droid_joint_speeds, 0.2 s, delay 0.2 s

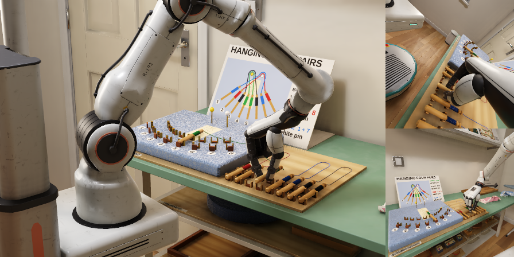R joints 18 26 104 7 86 -160, 520 -48 48, 0 -3 -100, -18 98 -3, 0, tips 22 50 177, 23 80 178, 9 64 89, -15 61 80, -31 59 72. Torso joints 453. Camera -602 -1124 713, 60 73 -33, 78 -63 0

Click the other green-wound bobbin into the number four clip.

[0.00, 0.00, -0.01, 0.00, 0.01, 0.00, 1.00, 0.000, 0.000, 0.000, 0.000, 0.000, 0.000, 0.000, 0.000, 0.000, 0.000, 0.000, 0.000, 0.000, 0.000, 0.000, 0.000]
